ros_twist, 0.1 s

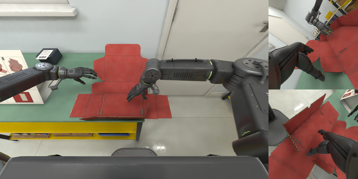R 407 -50 827, -1 -37 -93, 0 93 -37, 81, tips 15 24 105, 23 120 82, 3 128 85, -15 122 81, -32 104 71. L 515 265 855, 22 -48 -85, -6 86 -51, 81, tips 13 10 103, 18 -85 105, 3 -90 105, -11 -90 102, -23 -88 85. Base. Head 0 54. Camera 127 2 1305, 58 0 -81, 0 -100 0

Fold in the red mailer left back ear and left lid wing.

right_twist: {linear: {x: -0.005, y: 0.009, z: -0.087}, angular: {x: 0.00, y: 0.00, z: 0.00}}
right_gripper: {position: 0.081}
right_thumb: {thumb_x: 0.000, thumb_y: 0.000, thumb_z: 0.000}
right_index: {index_x: 0.000, index_y: 0.000, index_z: 0.000}
right_middle: {middle_x: 0.000, middle_y: 0.000, middle_z: 0.000}
right_ring: {ring_x: 0.000, ring_y: 0.000, ring_z: 0.000}
right_little: {little_x: 0.000, little_y: 0.000, little_z: 0.000}
left_twist: {linear: {x: 0.026, y: -0.065, z: -0.072}, angular: {x: -0.42, y: -0.21, z: -0.34}}
left_gripper: {position: 0.081}
left_thumb: {thumb_x: 0.000, thumb_y: 0.000, thumb_z: 0.000}
left_index: {index_x: 0.000, index_y: 0.000, index_z: 0.000}
left_middle: {middle_x: 0.000, middle_y: 0.000, middle_z: 0.000}
left_ring: {ring_x: 0.000, ring_y: 0.000, ring_z: 0.000}
left_little: {little_x: 0.000, little_y: 0.000, little_z: 0.000}
cmd_vel: {linear: {x: 0.000, y: 0.000}, angular: {z: 0.00}}
head: {pan: 0.00, tilt: 0.00}
